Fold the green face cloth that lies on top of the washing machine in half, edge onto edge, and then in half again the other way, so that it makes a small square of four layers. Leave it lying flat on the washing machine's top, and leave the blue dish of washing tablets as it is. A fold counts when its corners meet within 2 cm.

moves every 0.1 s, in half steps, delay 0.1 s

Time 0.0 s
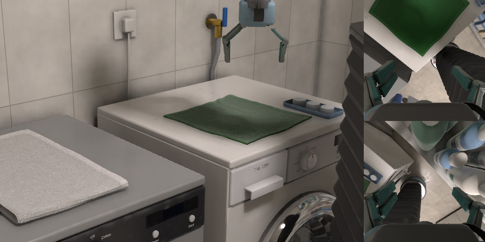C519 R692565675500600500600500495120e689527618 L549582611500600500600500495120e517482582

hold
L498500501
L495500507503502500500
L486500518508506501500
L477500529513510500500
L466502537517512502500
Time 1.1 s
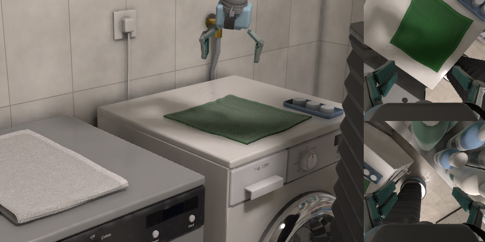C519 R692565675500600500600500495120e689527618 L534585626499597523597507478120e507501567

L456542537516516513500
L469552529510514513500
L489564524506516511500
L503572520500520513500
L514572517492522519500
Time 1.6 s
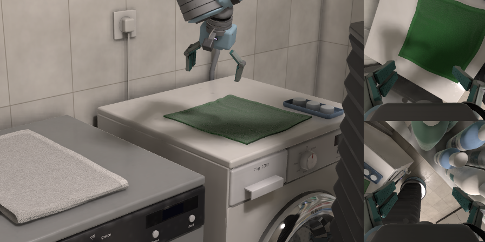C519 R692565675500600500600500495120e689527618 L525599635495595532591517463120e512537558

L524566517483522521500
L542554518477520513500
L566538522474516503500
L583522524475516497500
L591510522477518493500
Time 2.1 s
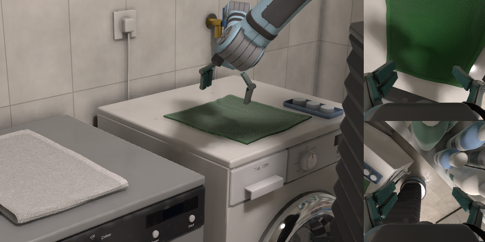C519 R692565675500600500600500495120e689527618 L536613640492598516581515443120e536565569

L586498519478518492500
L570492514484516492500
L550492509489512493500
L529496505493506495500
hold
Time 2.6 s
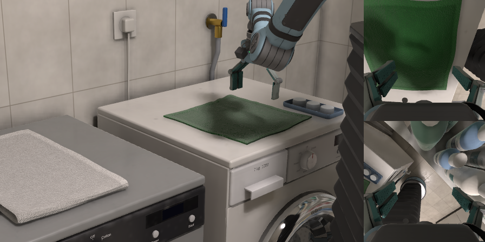C519 R692565675500600500600500495120e689527618 L555613644500600501572501430120e555569585

L500500500500500500500
hold
hold
L502512499500500500473
L500526500500500500460
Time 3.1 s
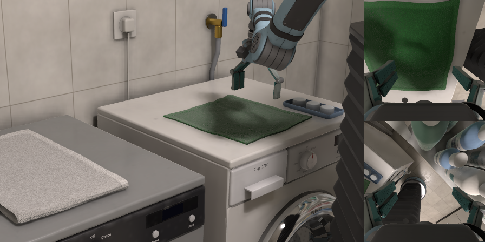C519 R692565675500600500600500495120e689526618 L556613644500600500572500430120e556569586

L500536500500500500460
L499540498500500500460
L499544498501500502460
L500546500503500500479
L500540500
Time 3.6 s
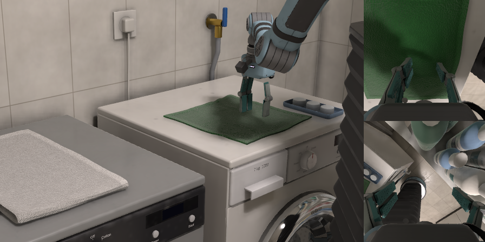C519 R692565675500600500600500495120e689527618 L556624644500600499572500430051e558570585

L500530500
L500516500
hold
hold
hold
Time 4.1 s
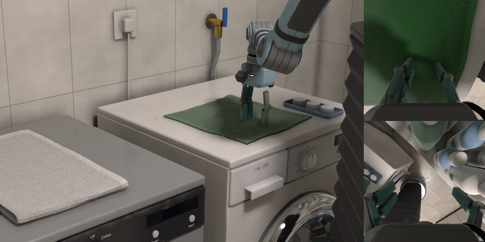C519 R692565674500600500600500495120e689527618 L556629644500600501572501430050e559571584

L491506476499502498500
L483506450499506498500
L477504432498508501500
L472506425497508500500
L474506431499506498500
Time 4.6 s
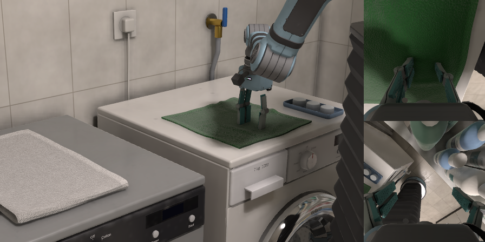C519 R692565675500600500600500495120e689526618 L552629634499600501568501427050e554573575

L479502440497504500500
L487482464
L494464487497502500497
L497466490
L495476481
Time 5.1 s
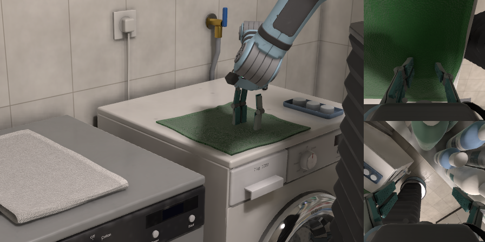C519 R692565675500600500600500495120e689526618 L548624624500600501566501425048e545572564

L491482466
L487486451497500500500
L485490438
L483492430498500501500
L480494419498500501497
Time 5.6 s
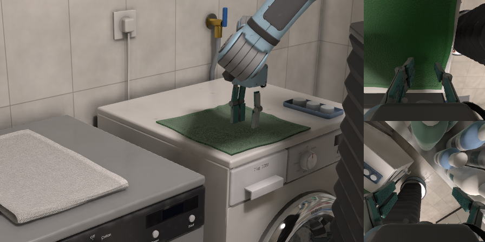C519 R692565675500600500600500495120e689526618 L545620612499600500566501425047e535566555

L476496412
L476496412
L480496416
L488498443
L495500468
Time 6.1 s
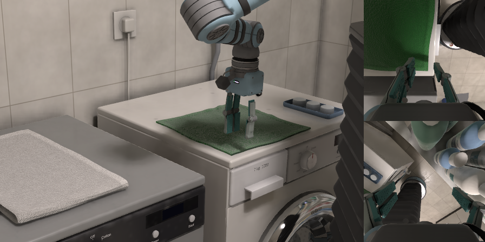C519 R692565675500600500600500495120e689526618 L540619590498600500566502425044e516542540

L499500488
L500498497497500500500
L500498500
hold
L499502498
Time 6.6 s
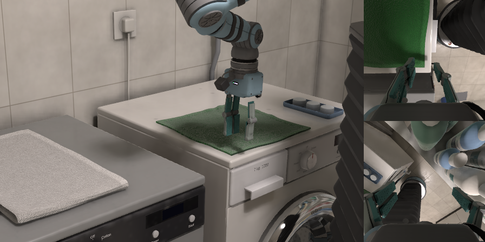C519 R692565675500600500600500495120e689527618 L539619588499600499566500425044e513536541

L497516502501502502500
L497530505503504500500
L500536503503506500500
L500534500504504502500
L500530500504502502500
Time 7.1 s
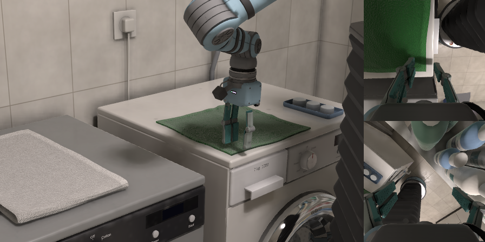C519 R692565675500600500600500495120e689527618 L539626588498600500564501423044e517544537

L498522501504500502491
L497512502503500500500
L494504505500500500482
L494504505
L493504508500500500490
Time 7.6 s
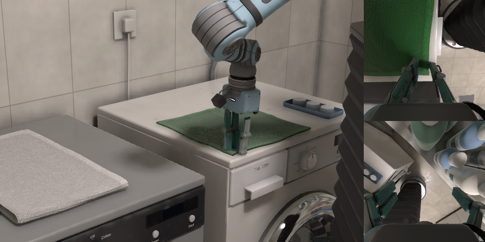C519 R692565675500600500600500495120e689526618 L538629589498600503563504423026e521549535

L492504509
L493504508499500498491
L492506509499500498492
L492506506500500500495
L494504505
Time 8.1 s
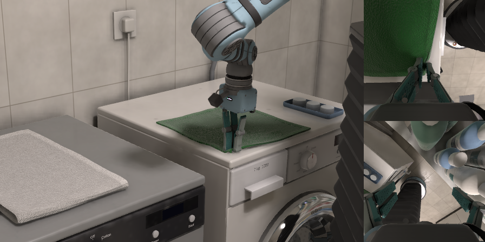C519 R692565675500600500600500495120e689527618 L536629591498600503563503423007e521550536

hold
hold
hold
L493486508496500501490
L488464514494498502500
L486454518492498503500
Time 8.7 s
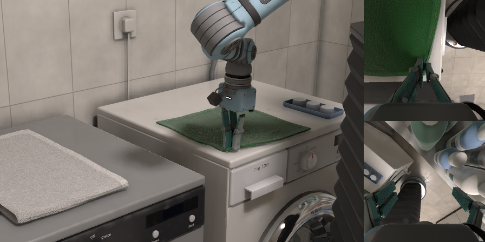C519 R692565675500600500600500495120e689527618 L536628592497600502563503423005e520549538

L485454520492500503500
L485452522492500503500
L483450524492500503500
L481452525491500505500
L481454528491498505500
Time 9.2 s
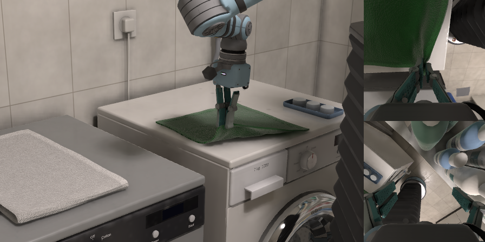C519 R692565675500600500600500495120e689527618 L531615598494600495564500423005e514541547

L479452529492498506500
L478452530492500506500
L475456530
L475460533496500501500
L472466535
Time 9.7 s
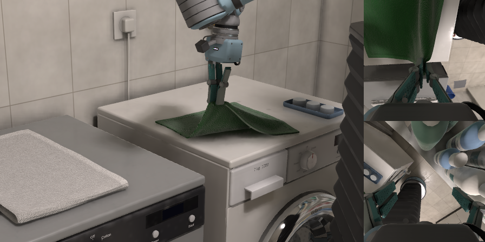C519 R692565675500600500600500495120e689527618 L526603606491599488564497423005e513540555

L470474536501498502500
L465478543503498500500
L463482547503500500500
L478490530
L493498511
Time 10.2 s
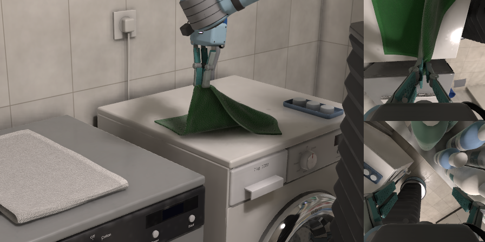C519 R692565675500600500600500495120e689527618 L517596617493599488565495424005e516543564

hold
hold
hold
hold
L477510523502500499500
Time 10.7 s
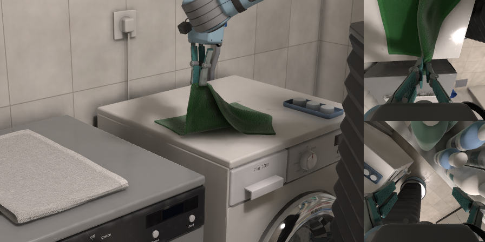C519 R692565675500600500600500495120e689526618 L516596618491599489565497424005e516544565

L456522545504502499500
L452534553508504501500
L454540551510504503500
L461548548510504503500
L469556542509504505500
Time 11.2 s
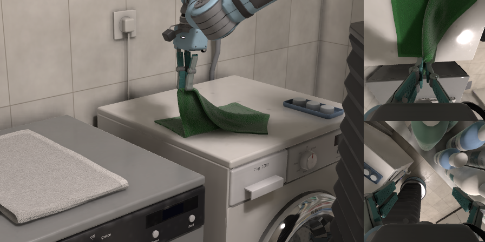C519 R692565675500600500600500495120e689527618 L506603628494599492563497422005e522549574

L476560537509504505500
L478560533509504505500
L481556530508502507500
L484550525508502507500
L488544520508504507500
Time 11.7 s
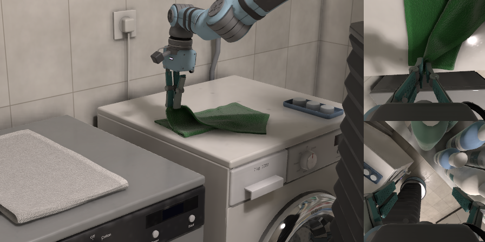C519 R692565675500600500600500495120e689527618 L499618637492600497561503421005e531552586

L490536516
L495522509
hold
hold
hold
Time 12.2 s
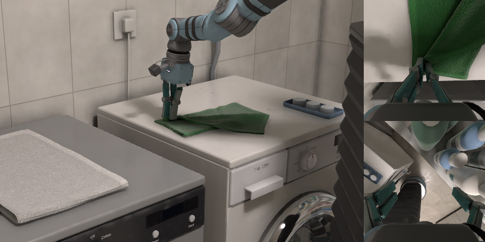C519 R692565675500600500600500495120e689527618 L497626641490599501560507420005e535551592

L497500505503500500512
L492500509503500500523
L491500512
L493494513500502500513
L490470516501510504500
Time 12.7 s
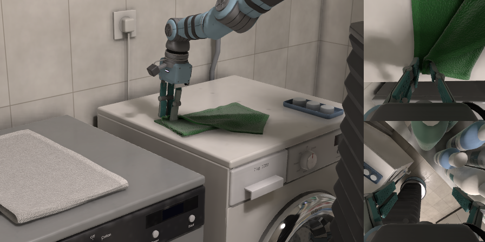C519 R692565675500600500600500495120e689527618 L496626642490599502560508420028e535548596

L490446516504520505500
L505448503500526500500
L527460492495530497505
L562470479493532495500
L596476467493534495500
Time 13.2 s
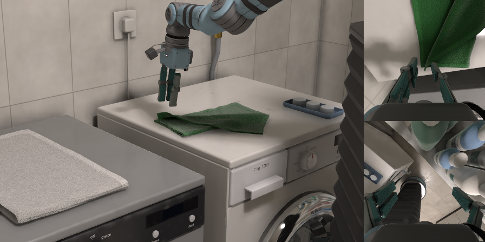C519 R692565675500600500600500495120e689526618 L497615645489599504544508410035e532550590

L616482457493538495500
L625490452494538492505
L623500452493540491500
L615508453491540492500
L602516455492538493500
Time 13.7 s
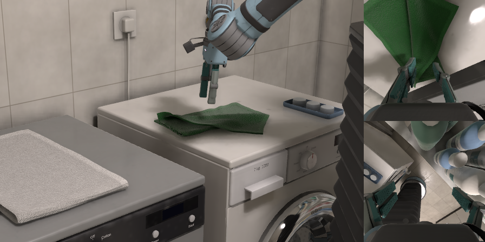C519 R692565675500600500600500495120e689526618 L526611634492600503511504401040e532560573

L589522461495534494504
L574524465496528495500
L559522471496522495500
L538514480498514497500
L520508490498508497500
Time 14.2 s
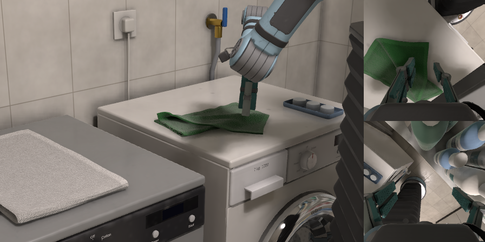C519 R692565675500600500600500495120e689526618 L548616625495600502482501402044e543570565

L508504497
hold
L502500499
hold
L500502500
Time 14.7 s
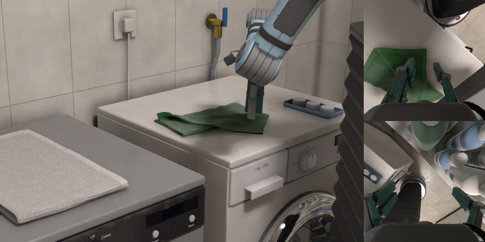C519 R692565675500600500600500495120e689527618 L551617623496600501479500402044e545572564

L496518498
L495536497502498496500
L496544498503498495500
L496542498503498495500
L499534498
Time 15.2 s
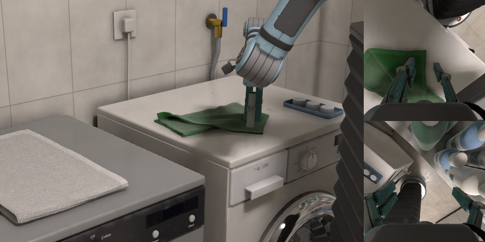C519 R692565675500600500600500495120e689527618 L550624623499600502480501402044e545572562

L499526498503500498491
L500514503
L502504506501500502482
L502504509
L502506509499500498490
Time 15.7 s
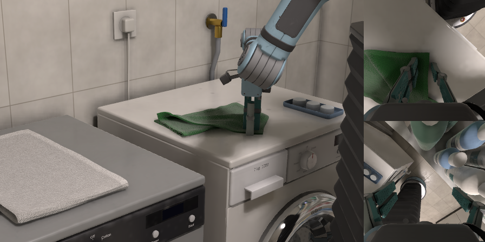C519 R692565675500600500600500495120e689526618 L550629624500600504480504402026e546573561

L501506512499500498500
L500506510498500501491
L503506510500500500492
L502506509500500500495
hold
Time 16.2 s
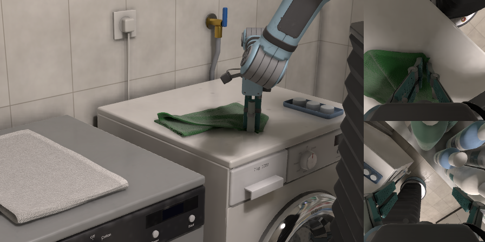C519 R692565675500600500600500495120e689527618 L551629626501600504480504402007e548573564

hold
hold
L499478518500490500500
L497448535500480500490
L494434548500474500500
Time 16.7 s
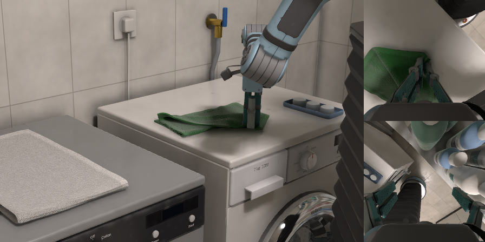C519 R692565675500600500600500495120e689527618 L551626629500600504485504401005e548573566

L495430558500472500500
L494428566503470500500
L493432575503468500500
L489448583506468501500
L488470588507468502500
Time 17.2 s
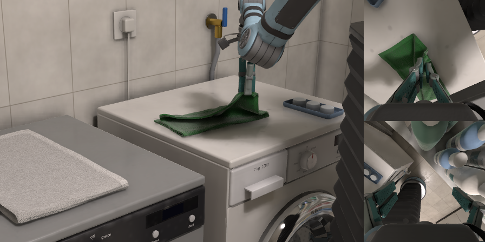C519 R692565675500600500600500495120e689527618 L549608647500600505512505401005e549567584

L489502590510468503500
L489528590512466503500
L489544580517466502500
L491552566520468502500
L494556551522472503500
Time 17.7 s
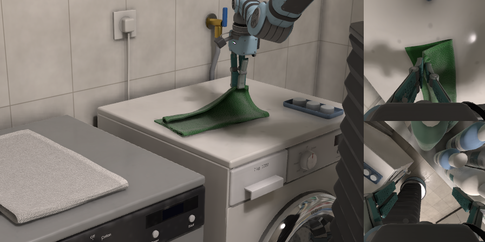C519 R692565675500600500600500495120e689527618 L546613670497599512542512410005e557557602

L496554534520478502500
L497552522517482502500
L498542517516484500500
L499524508511490501500
L500510503
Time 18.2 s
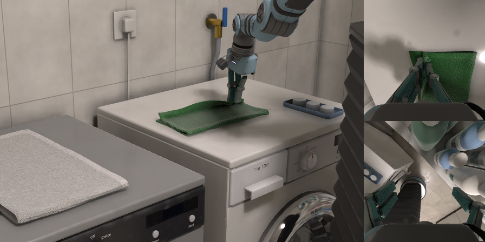C519 R692565675500600500600500495120e689527618 L545625677494597525557524421005e561554606

hold
hold
L499500498500500500512
L495500504
L493498508500500500520
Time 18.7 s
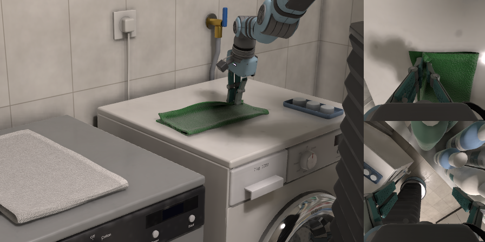C519 R692565675500600500600500495120e689526618 L545626677493596526557525422012e561555606

L493496511
L491492512500498500504
L491470515503486495500
L488450514505472491500
L480454500503462488500
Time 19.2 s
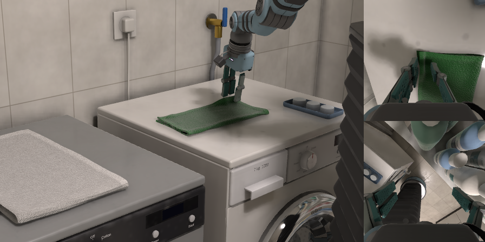C519 R692565675500600500600500495120e689527618 L542621681494596527563525427030e560550609

L471468482498454484504
L459478451495448481500
L450484420494444479500
L443490402494444482500
L436494390492442481505
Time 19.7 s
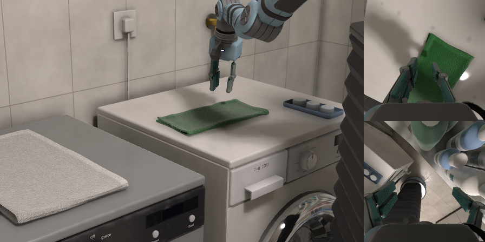C519 R692565675500600500600500495120e689526618 L532614669497597523592511464034e550556600

L433498395492440481500
L428500402490436480500
L429504416491440482500
L431508425490442485504
L435508434493446488500
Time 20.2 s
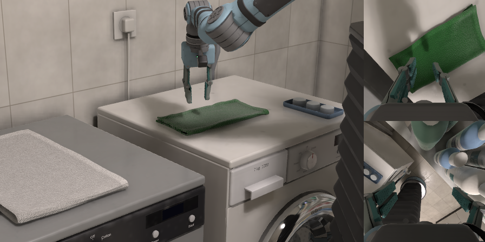C519 R692565675500600500600500495120e689526618 L513614644502599517598494519041e530556578

L440508440494452489500
L449510451495460494500
L455510459496466495500
L472506474498480497500
L487502487499490498500
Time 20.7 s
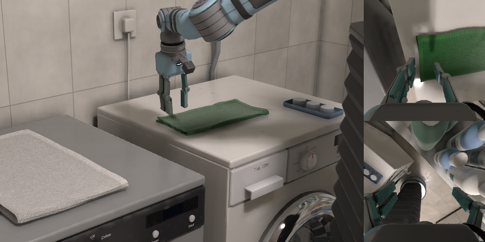C519 R692565675500600500600500495120e689526618 L499617630505599514583488555043e520549568

L496500495498496501500
hold
hold
L500500500
L500504500
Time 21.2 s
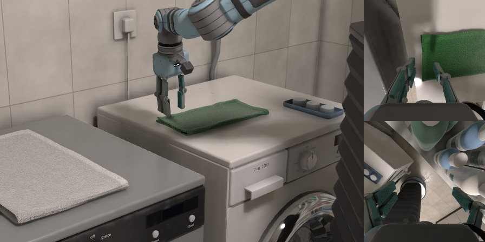C519 R692565675500600500600500495120e689527618 L498617629504599514581489557043e520548568

L504520505498498497500
L509536508495496494500
L509542508493494495500
L507542505493494495500
L504538502495498497500
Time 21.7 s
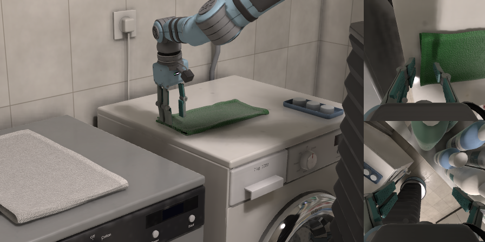C519 R692565675500600500600500495120e689527618 L499624631508599510579487560043e524551574

L503530500496500498492
L502516503
L507504505498500501483
L509504508
L508504507500500500490
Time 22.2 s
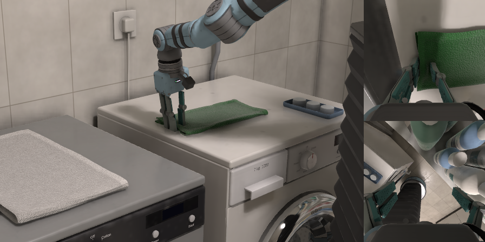C519 R692565674500600500600500495120e689527618 L501629632510599507578488561026e528552582

R498500501 L509504508
L508502507500500500491
L509504505500500500492
L509504505500500500495
L507504505500500500495
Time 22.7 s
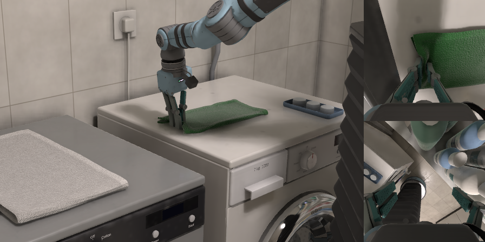C519 R692565675500600500600500495120e689527618 L503629633510599508578488561008e529553582

hold
hold
hold
L517480512498500501500
L534452527497500502500
L544434537497500502500
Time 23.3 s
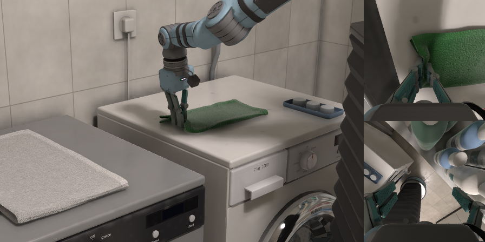C519 R692565675500600500600500495120e689527618 L505627635509599507578488561007e529553581

L551424539497500502500
L554418539497500502500
L554414539497500502500
L557420544497500502500
L560432547496500501500
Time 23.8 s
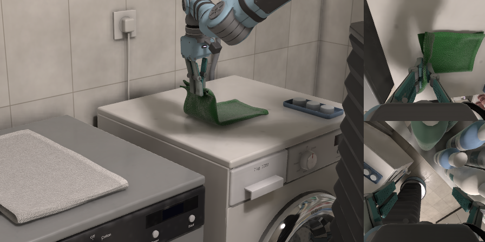C519 R692565675500600500600500495120e689527618 L518607645505600505579493562007e531553584

L566462552
L565490551498502501500
L542502531
L516500510500500500500
hold
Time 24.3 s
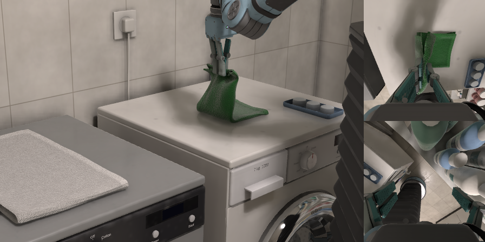C519 R692565675500600500600500495120e689527618 L533598657503600503579496561007e543553597

hold
hold
hold
hold
L520522515501500502500
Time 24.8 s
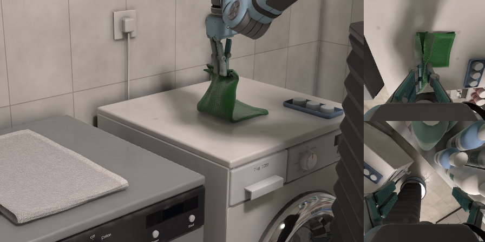C519 R692565675500600500600500495120e689527618 L533598657504600503579495561007e543553598

L538544529
L547556534502500503500
L548558536505500503500
L544556534505500503500
L539554530507500502500
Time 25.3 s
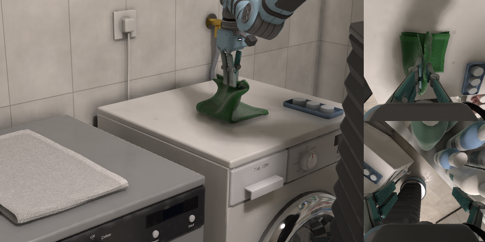C519 R692565675500600500600500495120e689527618 L542609664502600504579496561007e553554602

L533546525507500502500
L529542521507500502500
L524534517
L518528514504500502500
L512516509
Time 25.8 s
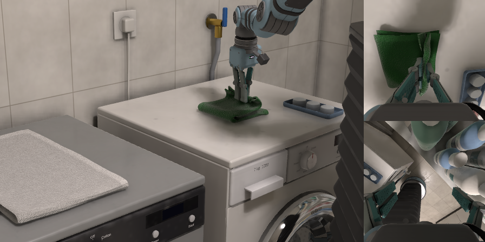C519 R692565675500600500600500495120e689527618 L550622670501600508579494561007e561553608

L505506503
hold
hold
L500500500501500502510
L504500502
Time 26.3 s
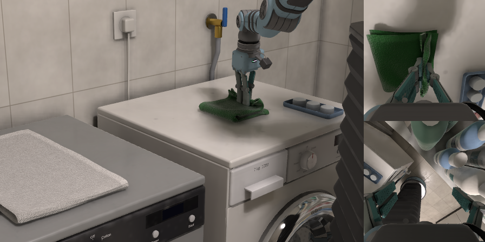C519 R692565675500600500600500495120e689527618 L551624671500600509579494561007e562552609

L509500505500500500521
L512498509
L512494509500500500503
L511472511
L514452512497500500500
